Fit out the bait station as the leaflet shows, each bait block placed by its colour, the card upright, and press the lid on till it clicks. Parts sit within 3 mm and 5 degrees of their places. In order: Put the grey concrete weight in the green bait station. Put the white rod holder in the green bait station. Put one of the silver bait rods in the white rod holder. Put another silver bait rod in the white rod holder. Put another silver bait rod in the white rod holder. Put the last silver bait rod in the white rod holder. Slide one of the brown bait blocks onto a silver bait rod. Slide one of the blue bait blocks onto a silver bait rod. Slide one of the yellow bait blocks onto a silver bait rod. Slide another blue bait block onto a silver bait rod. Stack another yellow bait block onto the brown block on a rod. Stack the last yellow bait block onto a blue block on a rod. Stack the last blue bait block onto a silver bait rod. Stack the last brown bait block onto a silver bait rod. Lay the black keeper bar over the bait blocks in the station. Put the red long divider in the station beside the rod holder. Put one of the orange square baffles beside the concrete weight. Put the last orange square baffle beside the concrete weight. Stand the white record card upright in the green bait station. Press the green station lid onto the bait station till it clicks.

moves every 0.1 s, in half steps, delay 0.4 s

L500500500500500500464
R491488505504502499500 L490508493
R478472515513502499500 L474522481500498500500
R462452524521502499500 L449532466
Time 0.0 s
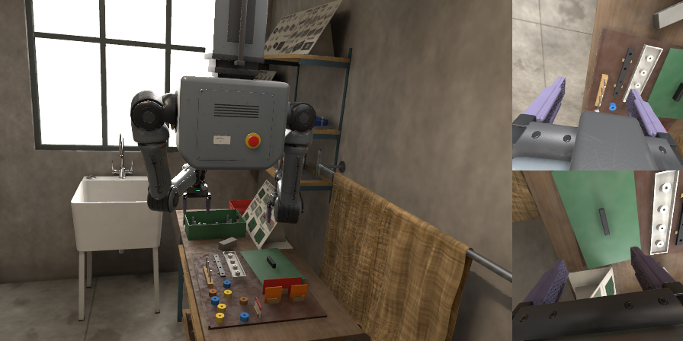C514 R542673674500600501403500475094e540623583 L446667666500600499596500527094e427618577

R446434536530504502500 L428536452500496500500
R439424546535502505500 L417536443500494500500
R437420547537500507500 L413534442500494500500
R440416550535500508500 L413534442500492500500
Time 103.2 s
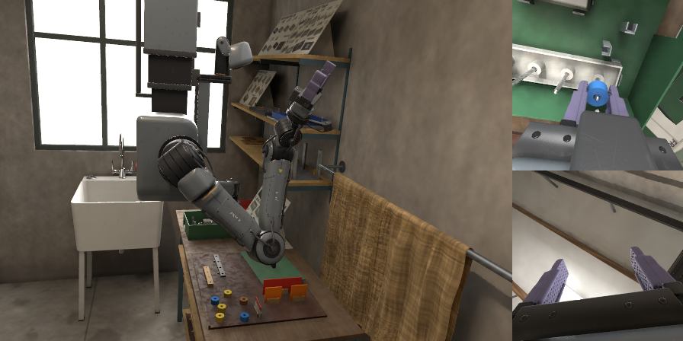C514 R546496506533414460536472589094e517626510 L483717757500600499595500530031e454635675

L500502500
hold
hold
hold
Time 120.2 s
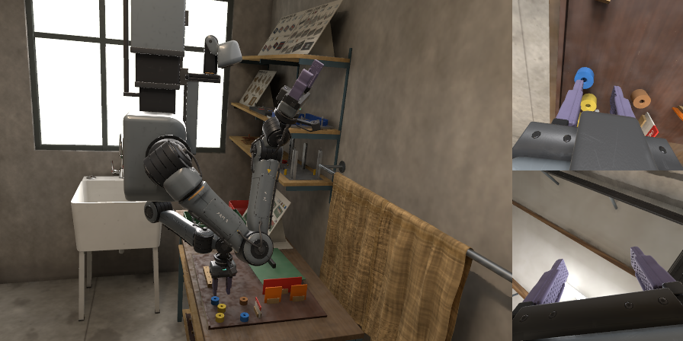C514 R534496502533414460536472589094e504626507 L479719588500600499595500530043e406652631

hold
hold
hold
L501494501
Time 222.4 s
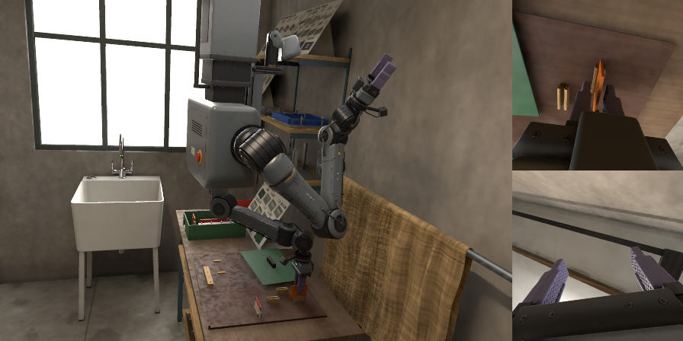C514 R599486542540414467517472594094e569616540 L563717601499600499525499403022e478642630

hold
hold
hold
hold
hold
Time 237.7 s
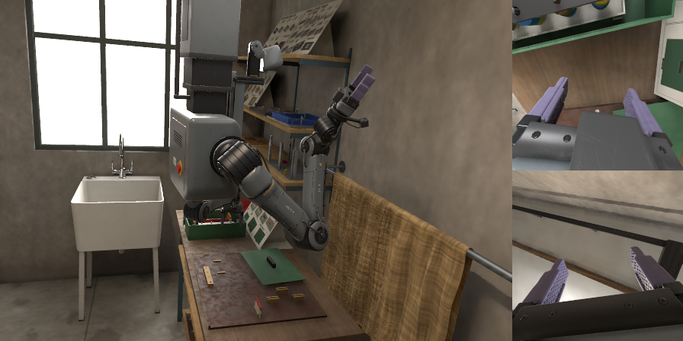C514 R584495538540414467517472594094e555626536 L487705720500600499599500486086e447653636

L531490395500528500500
L526492393500530500500
L526494393499530499500
L528496395499530499500
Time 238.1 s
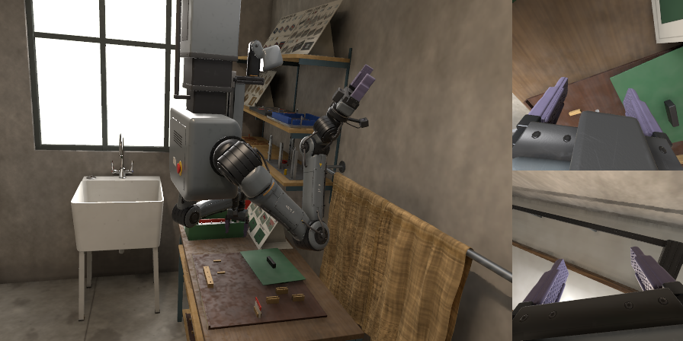C514 R584495538540414467517472594094e555626536 L495705697499600499594501466086e437652624

L528498395500530500500
L526502396499528501500
L525504398497528500500
L525504395499528499500
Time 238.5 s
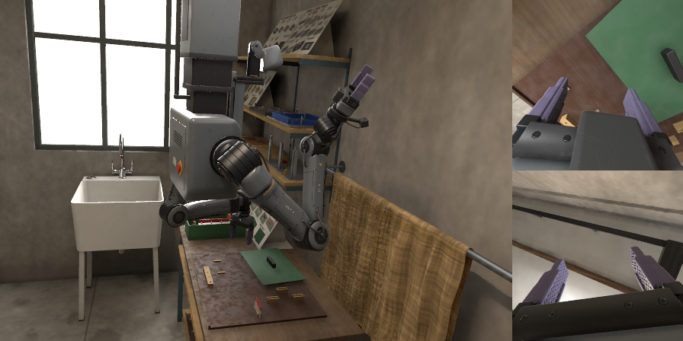C514 R584495538540414467517472594094e555626536 L501703673499600500584500445086e424649621

L524506393499528499500
L523506399500528500500
L522508400500526500500
L521506399500524500500
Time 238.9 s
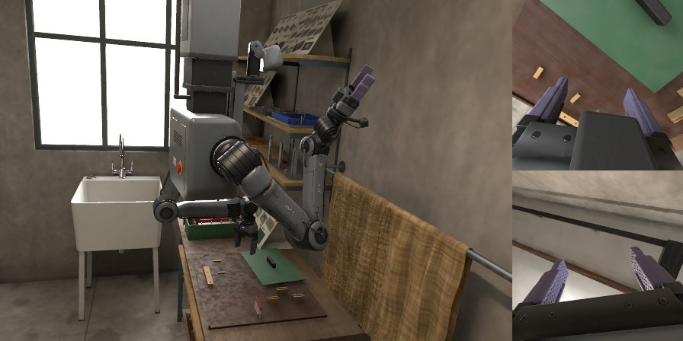C514 R584495538540414467517472594094e555626536 L506703649499600500570501428086e417647629

L519504395497524500500
L519504395497522500500
L518504393500520500500
L516506394500520500500
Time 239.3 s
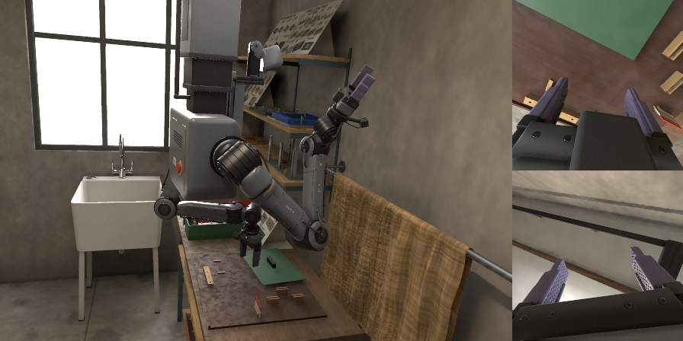C514 R584495538540414467517472594094e555626536 L511704626499600500554501416086e422649639

L517506392500520500500
L517508392500518500500
L516510397499514501500
L510516423497510500500
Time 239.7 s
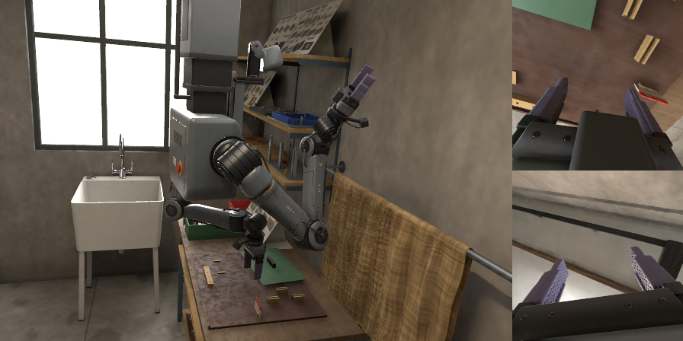C514 R584495538540414467517472594094e555626536 L514705601499600500539501408086e434651641

L503520451499506499500
L499514479
hold
hold
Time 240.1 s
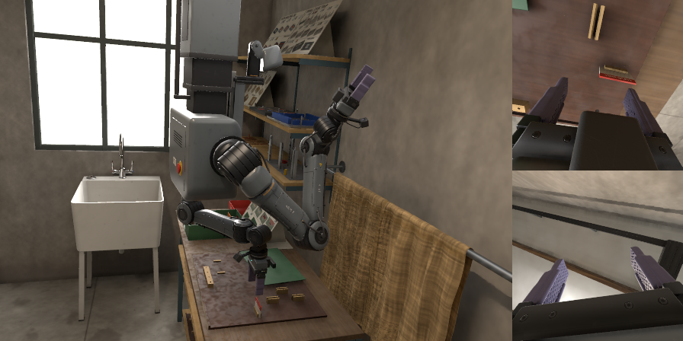C514 R584495538540414467517472594094e555626536 L518707578499600500527500404086e447653634

L501502501
hold
L500502500
L500512500
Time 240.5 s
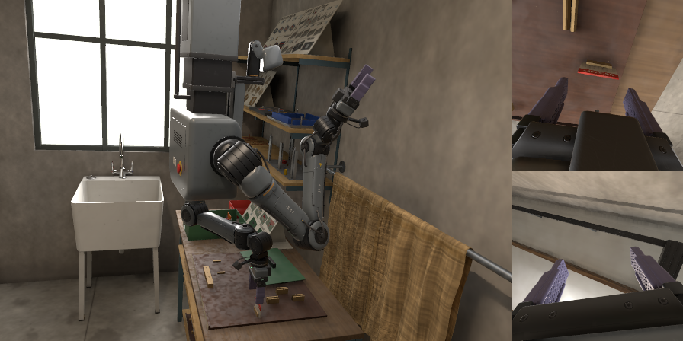C514 R584495538540414467517472594094e555626536 L518709574499600500525500403086e448653633

L500524500
L501536499
L503542497
L501536499
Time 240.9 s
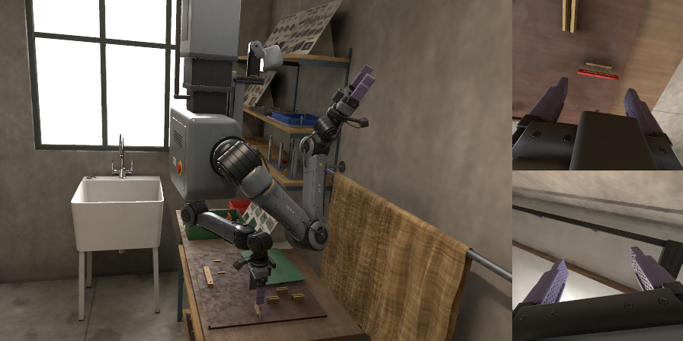C514 R584495538540414467517472594094e555626536 L518710574499600500525500403086e448653633

L500526500
L500514500
hold
hold
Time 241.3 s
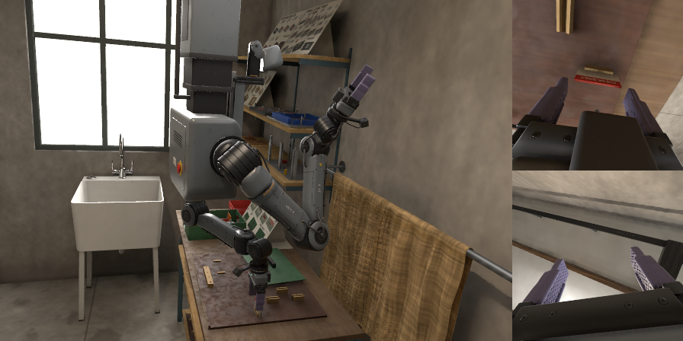C514 R584495538540414467517472594094e555626536 L518718573499600500526500403086e449653632

L499500501500500500460
L499500501500500500460
L500500500500500500460
hold
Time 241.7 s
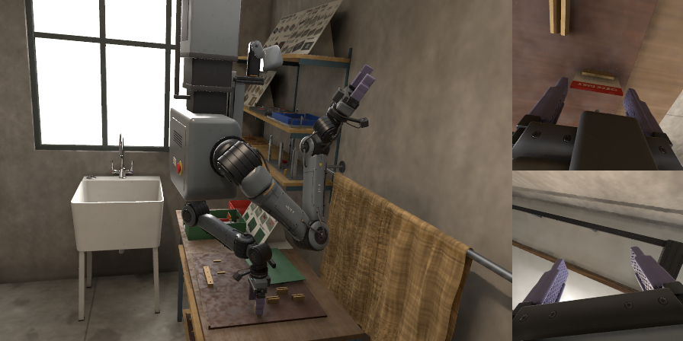C514 R584495538540414467517472594094e555626536 L518721573499600500525500403086e449653632

L500500500500500500460
L500500500500500500490
L500500500500500500490
L500500500500500500490
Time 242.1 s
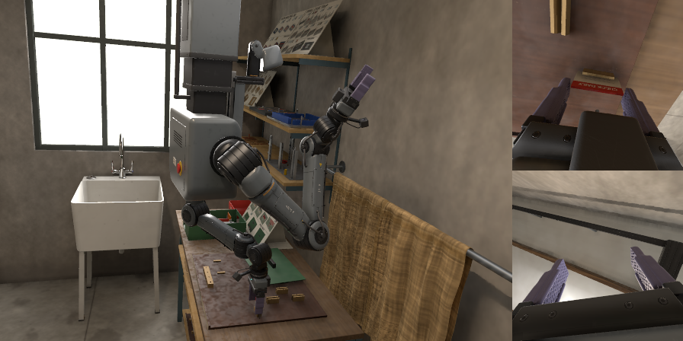C514 R584495538540414467517472594094e555626536 L518721573499600500526500403073e449653632

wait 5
L500478500
L500456503
L506440521500502500500
L514436544500504500500
L523456572497506497500
L528482592495508491500
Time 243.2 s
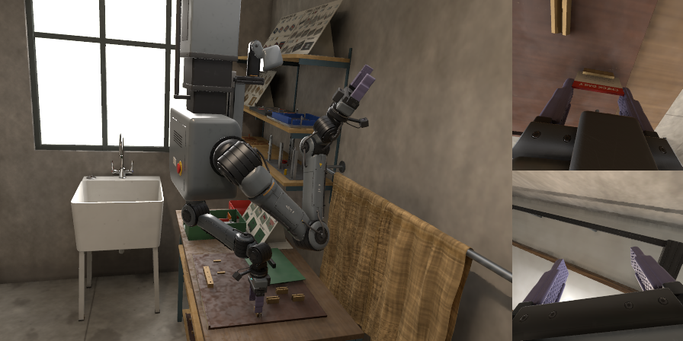C514 R584495538540414467517472594094e555626536 L518717574500600500525500403069e449653633

L530494603496510487500
L530496606499512487500
L527498606500514486500
L522498605503514486500
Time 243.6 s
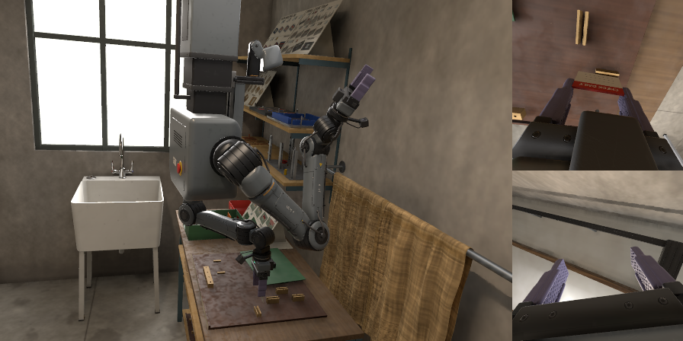C514 R584495538540414468517472595094e555626536 L522706585501600498522497402069e442653635

L517498607507514490500
L516498608509516495500
L512496607509516497500
L505492608508516500500
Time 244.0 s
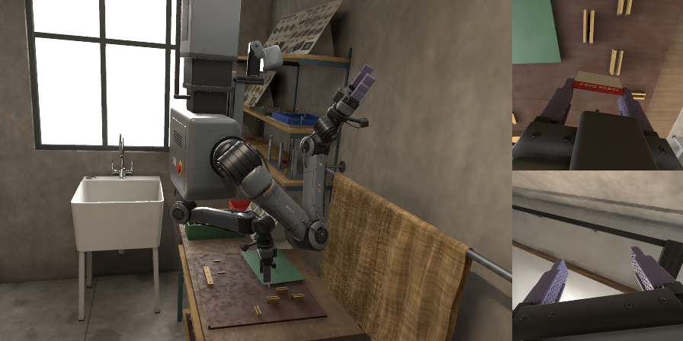C514 R584495538540414468517472595094e555626536 L528706608511599495512494401069e433652636

L502490610510518502500
L499492610510520502500
L496492610510520502500
L493492610510520502500
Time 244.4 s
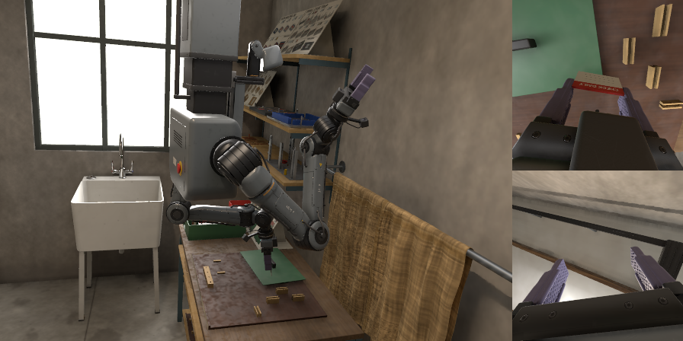C514 R584495538540414468517472595094e555626536 L531705632514599499499500400069e432651631

L489492609510520502500
L486492608508522503500
L481492608510522505500
L479492607510522505500
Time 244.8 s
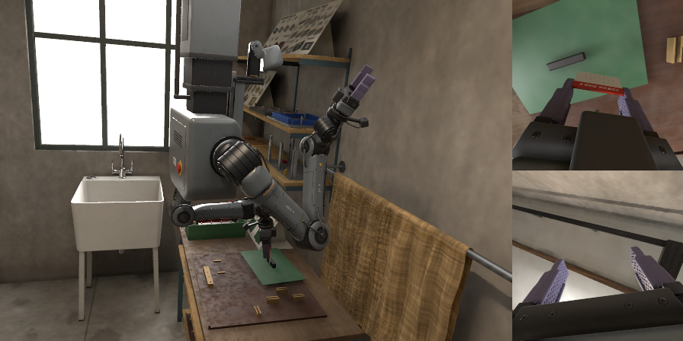C514 R584495538540414468517472595094e555626536 L530703657514599504484506402069e438652627

L476492607508522506500
L474492601507522504500
L468492601507522504500
L461494599507522507500e535496547
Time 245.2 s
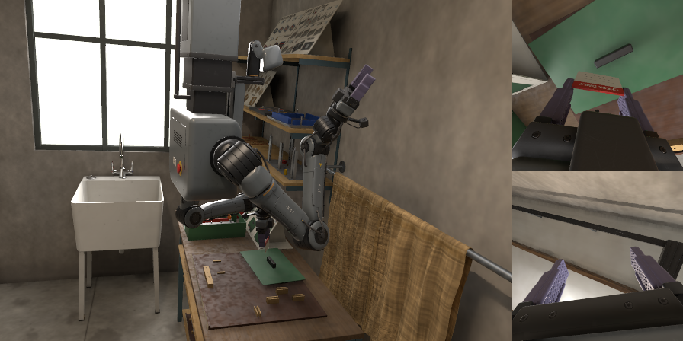C514 R584495538540414468517472595094e555626536 L527701681512599508467512406069e447653629

L458492599507522507500
L458490599505522506500
L454492597505522506500
L451492597505522506500
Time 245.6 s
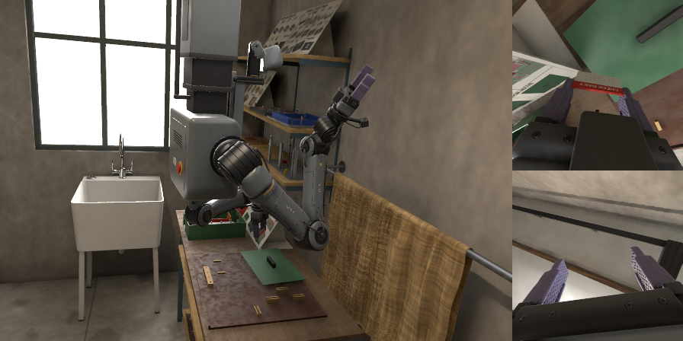C514 R584495538540414468517472595094e555626536 L520700703510599511451515414069e456652637

L446492594504520507500
L443492591503518506500
L442494590503518506500
L439494587504518504500
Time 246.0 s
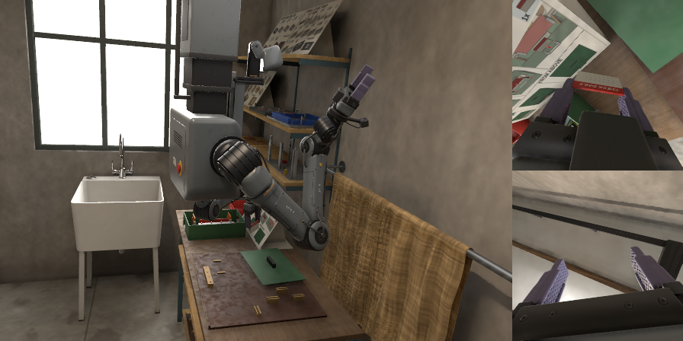C514 R584495538540414468517472595094e555626536 L511698725508599513436515425069e460650650

L433492587503518506500
L429490585503516506500
L429480582498514507500
L429470574493514507500
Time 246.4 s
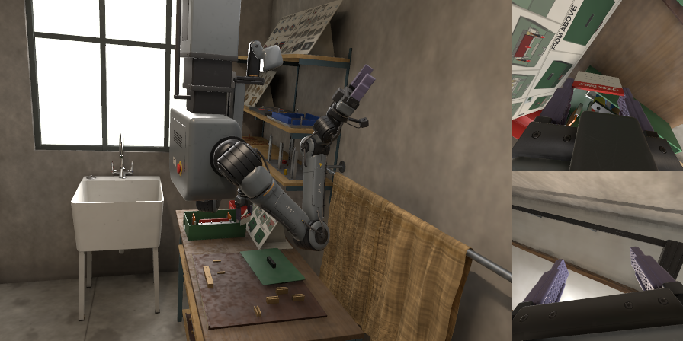C514 R584495538540414468517472595094e555626536 L498697745505599514425513435069e457646666

L431454567491512505500
L431442561490510504500
L439432554490510504500
L446426553490508504500
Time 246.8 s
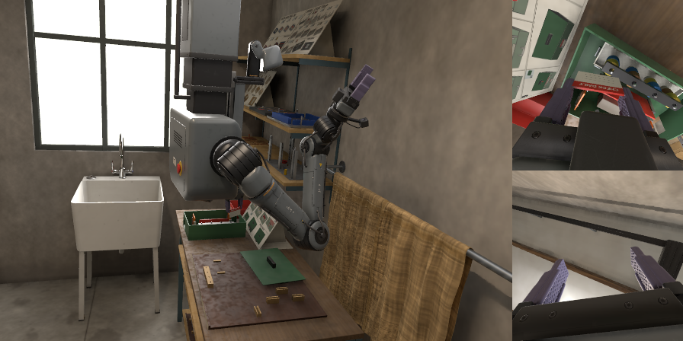C514 R584495538540414468517472595094e555626536 L482694764503599513417509445069e452637683

L449424551491508503500
L447426546491506503500
L456448535496504501500
L467474526499504501500
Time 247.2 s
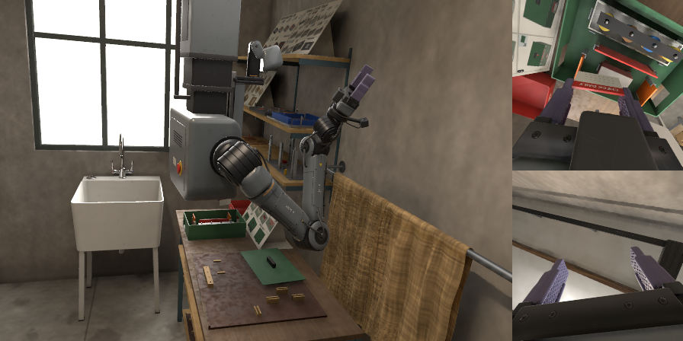C514 R584495538540414468517472595094e555626536 L469682775501600506413504451069e452627694

L483492514
hold
hold
hold
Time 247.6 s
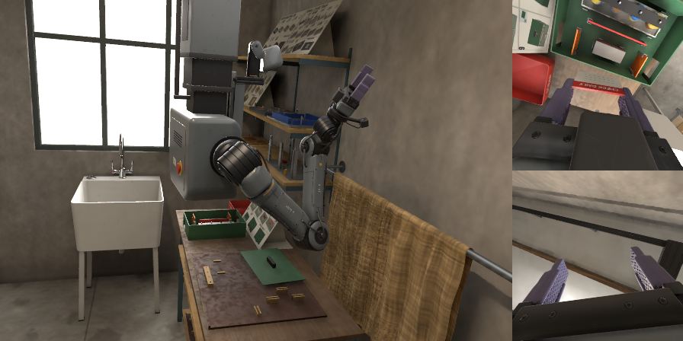C514 R584495538540414467517472594094e555626536 L458667786500600500410500455069e447610707

hold
R500508500e500508500 L500508500e502514496
R500522500e500522500 L500520500e502528496
R500536500e500536500 L499536499e501538499
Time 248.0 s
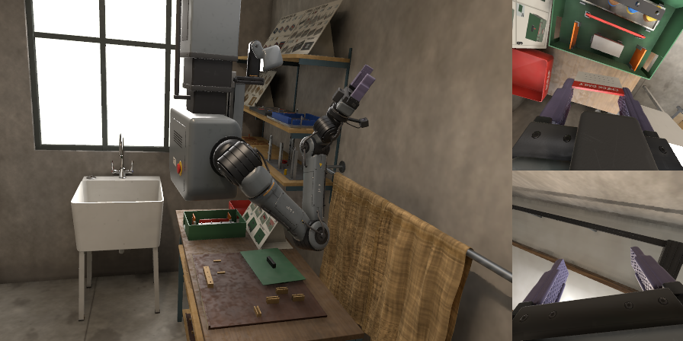C514 R584495538540414467517472595094e555626536 L456666787499600500410500456069e446610708

R500546500e497544497 L500546500e497544500
R500554500e492552494 L500556500e496544498
R500548500e494548497 L500550500e496542498
R500540500e500540500 L500540500e499540499
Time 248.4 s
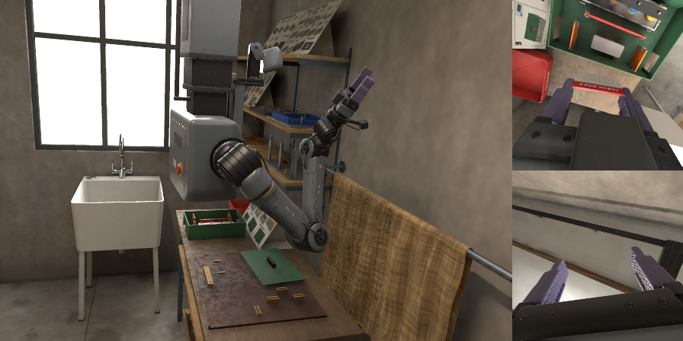C514 R584499538540414467517472594094e554630536 L456670787499600500410500456069e446615707

R500538500e501538501 L501536501e500540500
R500540500e500540500 L500540500e500540500
R500538500e501538501 L499538499e500540500
R500538500e501538501 L500538500e500540500
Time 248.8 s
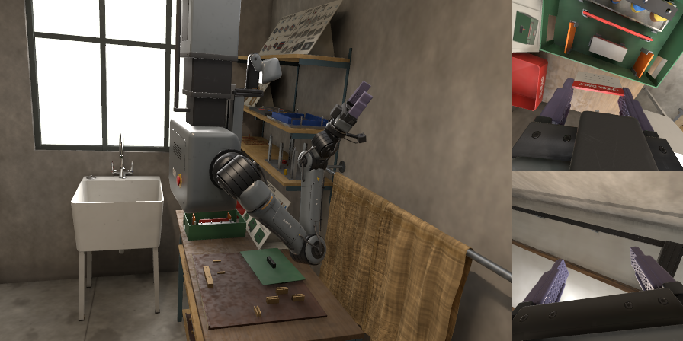C514 R584510538540414468517472595094e553641535 L456681787499600500410500456069e446624707

R500540500e501540501 L501540501e500540500
R500536500e504538502 L500536500e500540500
R500524500e510528507 L500524500e504538502
R500510500 L500512500e503520500
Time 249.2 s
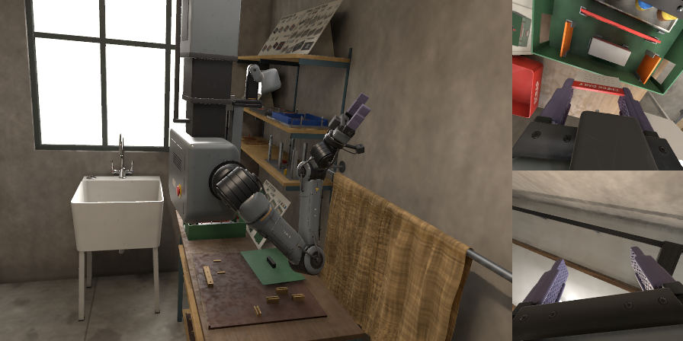C514 R584518538540414467517472594094e553650535 L456689787499600500410500456069e446633707

Le500504500
R500502500
L500502500
hold
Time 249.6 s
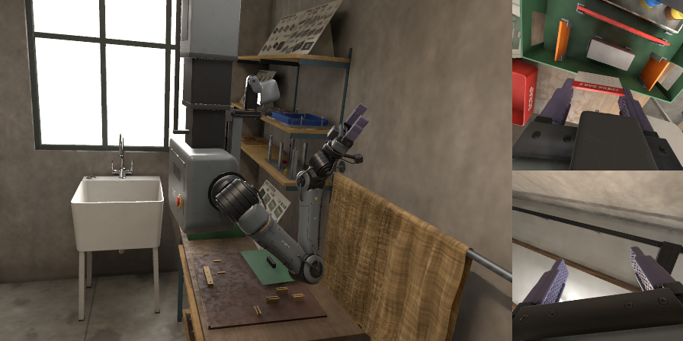C514 R584525538540414468517472595094e555655536 L456696787499600500410500456069e446640707

R500500500 L499500501
L487498512501508499500
L471500524501518499500
L465522533500520500500
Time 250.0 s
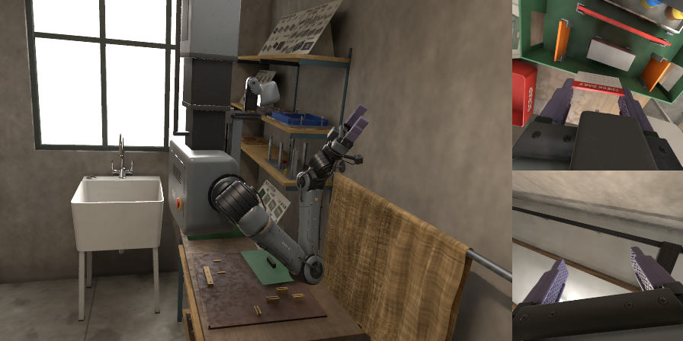C514 R584525538540414467517472594094e554656536 L456696787499600500410500456069e446640707

L469552529500518500500
L480562516
L491554505
L499532501
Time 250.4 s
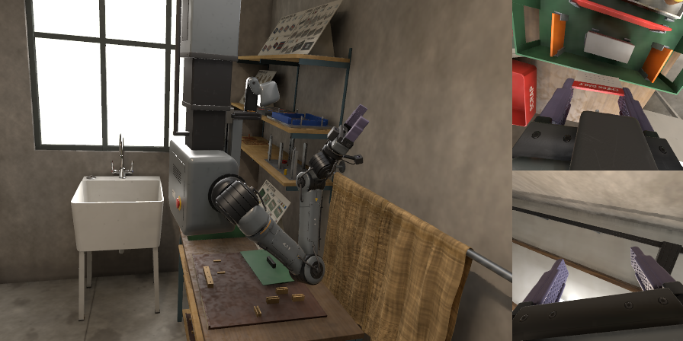C514 R584525538540414468517472595094e554656536 L452697791500600501407500464069e443636709

hold
L501502501
hold
hold
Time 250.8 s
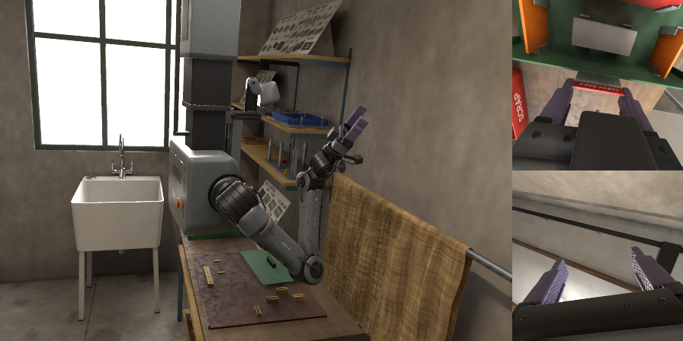C514 R584525538540414468517472595094e554656536 L448709794500600500405500470069e441631711

hold
hold
L501500499
hold
L503500500
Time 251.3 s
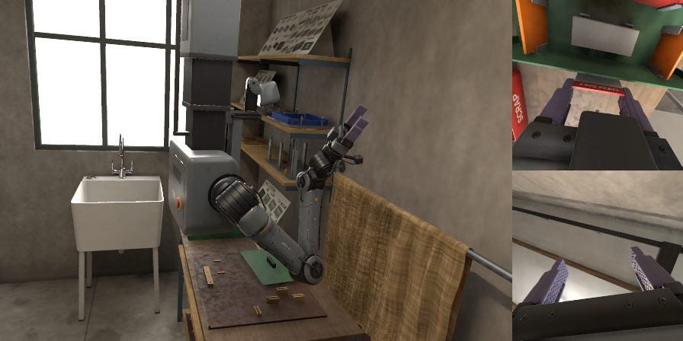C514 R584525538540414467517472594094e554656536 L448709794500600501405500470069e441631711

hold
hold
hold
L502510493
L502518487
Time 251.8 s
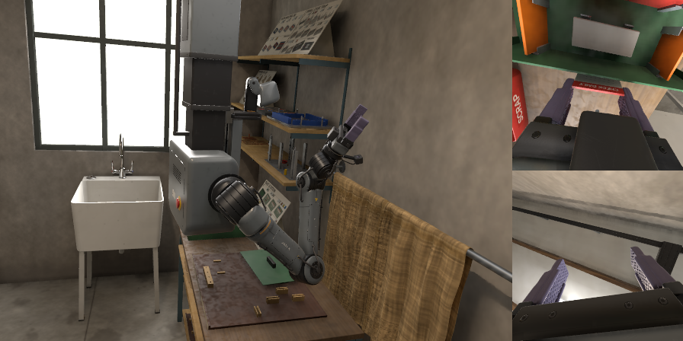C514 R584525538540414467517472594094e554656536 L449709794500600501405500470069e441631711

L500520492
L499516499
L499516501
L499518501
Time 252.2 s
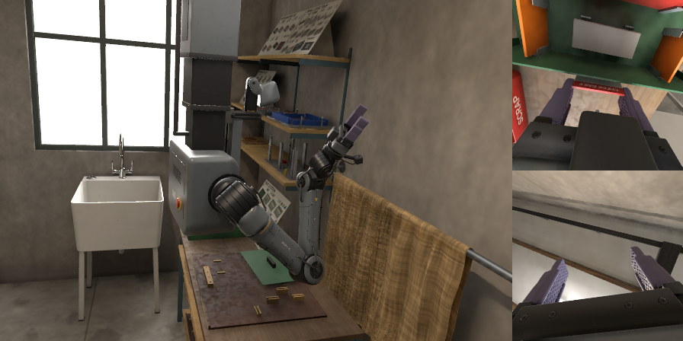C514 R584525538540414467517472594094e554656536 L449711792500600501405500470069e441633711

L499514501
hold
hold
L500510500
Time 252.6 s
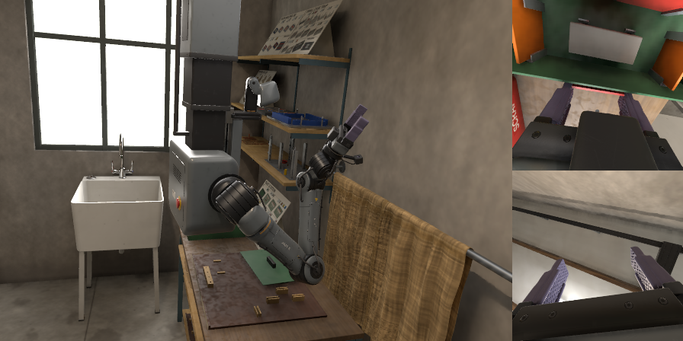C514 R584525538540414467517472594094e554656536 L449715792500600500405500470069e441633711

L501522499
L501524499
L500518500500502500514
L500510500500502500511
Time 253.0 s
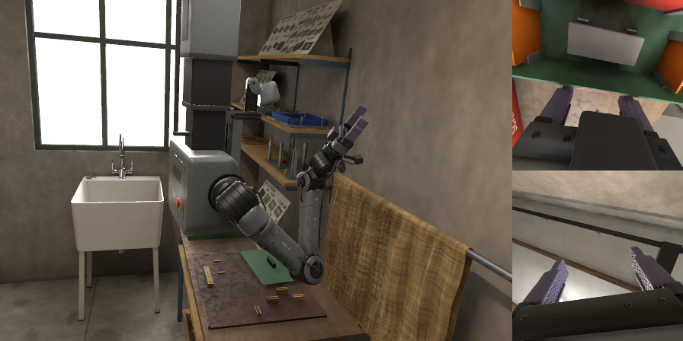C514 R584525538540414467517472594094e554656536 L449716792500600500405500470069e442632711

hold
hold
hold
hold
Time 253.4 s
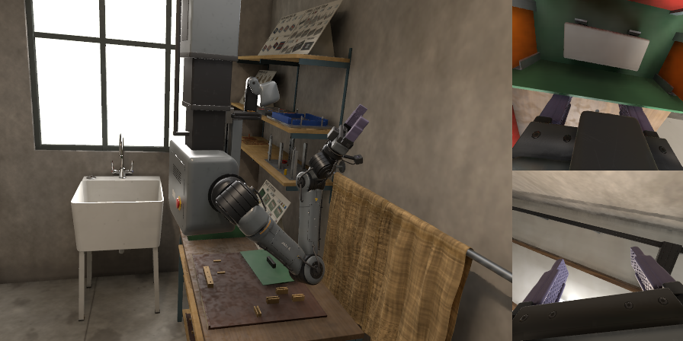C514 R584525538540414467517472594094e554656536 L449720792500600500405500470069e443632711

hold
hold
hold
hold
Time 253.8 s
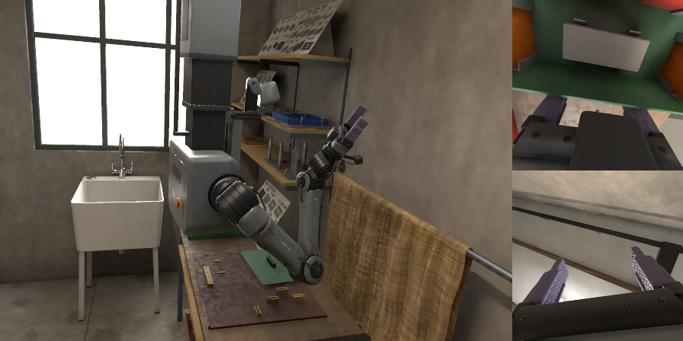C514 R584525538540414467517472594094e554656536 L449720792500600500404500470080e443632711

R500496500 L500496500
R500484500e501484499 L500484500e499490499
R500470500e500470497 L499470501e499472499
R500458500e500458500 L500458500e499462499
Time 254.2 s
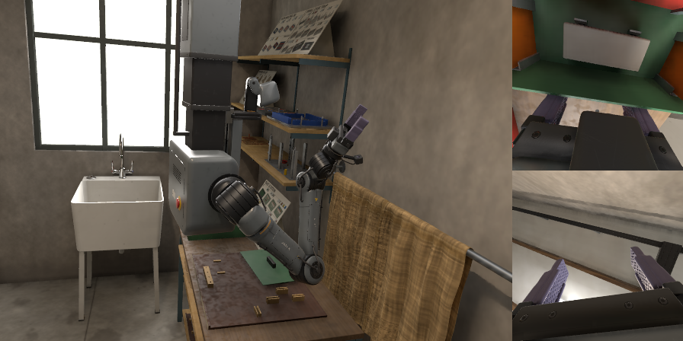C514 R584525538540414467517472594094e554656536 L449720792500600501404500470080e443632711

R500450500e505452506 L500448500e496460498
R500452500e504454504 L500452500e497460500
R500458500e501458501 L500458500e497460500
R500460500e500460500 L500460497e497460500
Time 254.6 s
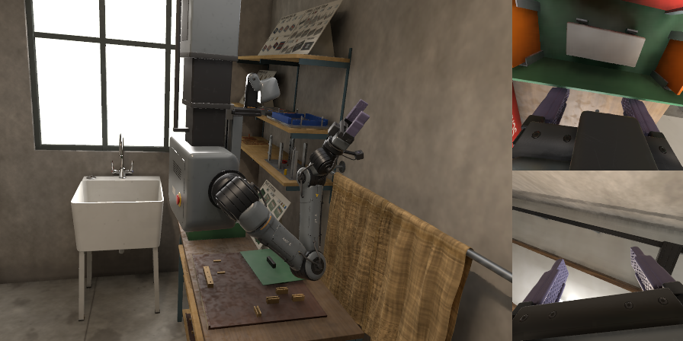C514 R584519538540414468517472595094e555649536 L449714792500600501404500470080e443627711

R500462500e499460499 L499460499e500460500
R500460500e499460499 L500460500e500458500
R500460500e499460499 L500462500e500458500
R500460500e500460500 L500460500e500460500
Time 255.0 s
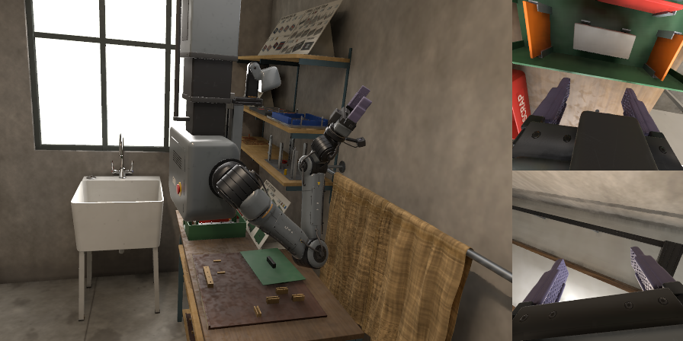C514 R584509538540414467517472594094e556639537 L449704792500600501404500470080e442619710

R500462500e500462500 L500460500e500460500
R500468500e496468496 L500468500e503460500
R500482500e490480493 L500482500e506468500
hold
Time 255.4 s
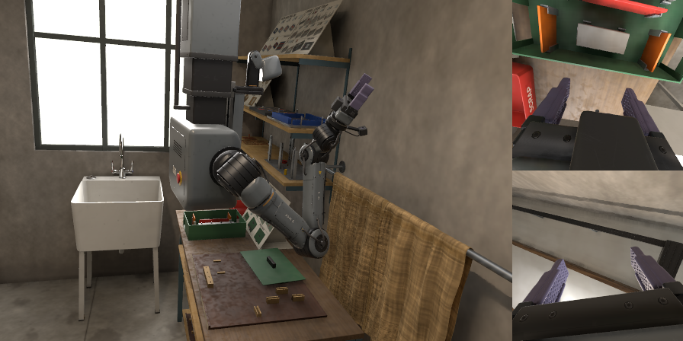C514 R584500538540414467517472594094e556630537 L449695792500600501404500470080e442609710

hold
hold
hold
hold
